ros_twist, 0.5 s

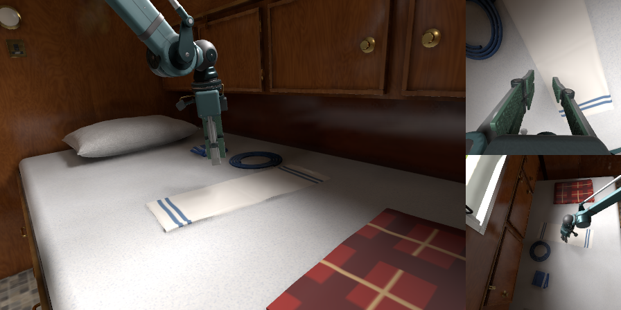R 838 87 751, 8 5 -100, -58 -81 -8, 45. Camera 342 -669 1015, 57 77 -29, 79 -61 -7

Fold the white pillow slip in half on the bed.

twist: {linear: {x: -0.220, y: 0.052, z: -0.022}, angular: {x: -0.06, y: 0.05, z: 0.66}}
gripper: {position: 0.042}
